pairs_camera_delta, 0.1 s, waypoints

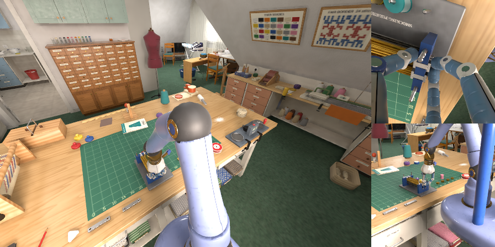R -153 277 752, -6 70 71, 34 68 -64, 18, tips 0 -32 147, 4 3 145, -11 8 146. Camera 750, 0 -80 -60

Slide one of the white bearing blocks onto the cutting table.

position x=-1 y=+0 z=+0 rotation rx=-0.7 ry=+0.1 rz=-0.2 grip=-16 thumb thumb_x=+0 thumb_y=+5 thumb_z=-1 index index_x=-1 index_y=-1 index_z=-1 middle middle_x=+2 middle_y=-2 middle_z=-1
